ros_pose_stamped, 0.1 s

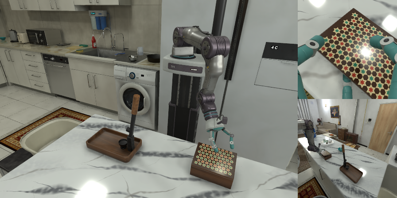R 411 297 105, 57 48 -66, 31 -88 -37, 68, tips 0 -41 123, 35 20 123, -36 21 123. Camera 1070 287 626, -80 -39 -45, -44 90 0
pose: {position: {x: 0.4108, y: 0.2974, z: 0.1050}, orientation: {x: -0.908, y: -0.081, z: -0.337, w: 0.235}}
gripper: {position: 0.0682}
thumb: {thumb_x: 0.0000, thumb_y: -0.0408, thumb_z: 0.1230}
index: {index_x: 0.0348, index_y: 0.0201, index_z: 0.1230}
middle: {middle_x: -0.0358, middle_y: 0.0207, middle_z: 0.1230}

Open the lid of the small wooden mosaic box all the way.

pose: {position: {x: 0.4377, y: 0.2973, z: 0.1456}, orientation: {x: -0.912, y: -0.066, z: -0.338, w: 0.224}}
gripper: {position: 0.0678}
thumb: {thumb_x: 0.0000, thumb_y: -0.0411, thumb_z: 0.1230}
index: {index_x: 0.0352, index_y: 0.0202, index_z: 0.1230}
middle: {middle_x: -0.0351, middle_y: 0.0201, middle_z: 0.1230}
